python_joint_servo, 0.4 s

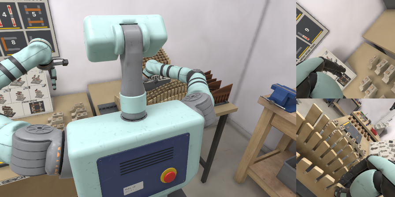R joints 78 57 -69 69 147 -78 -47, 580 -201 82, 0 4 -100, 6 100 4, 2, tips 13 31 105, 17 45 105, 3 46 106. L joints 81 65 -43 110 105 -113 94, 537 202 263, 0 0 -100, -100 0 0, 81, tips 13 10 103, 18 -89 104, 3 -89 105. Torso joints 232. Base. Camera -317 132 658, 77 -36 -52, -40 -92 4
right.servo_j([1.365, 0.996, -1.207, 1.200, 2.564, -1.359, -0.822])
right.gripper.move(0.002)
right.move_thumb(0.013, 0.031, 0.105)
right.move_index(0.017, 0.045, 0.105)
right.move_middle(0.003, 0.046, 0.106)
left.servo_j([1.421, 1.141, -0.746, 1.914, 1.825, -1.977, 1.645])
left.gripper.move(0.081)
left.move_thumb(0.013, 0.010, 0.103)
left.move_index(0.018, -0.089, 0.104)
left.move_middle(0.003, -0.089, 0.105)
torso.move(0.232)
base.move(0.000, 0.000, 0.000)

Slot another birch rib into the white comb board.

right.servo_j([1.405, 1.039, -1.195, 1.241, 2.581, -1.389, -0.753])
right.gripper.move(0.000)
right.move_thumb(0.014, 0.038, 0.103)
right.move_index(0.017, 0.041, 0.103)
right.move_middle(0.003, 0.043, 0.104)
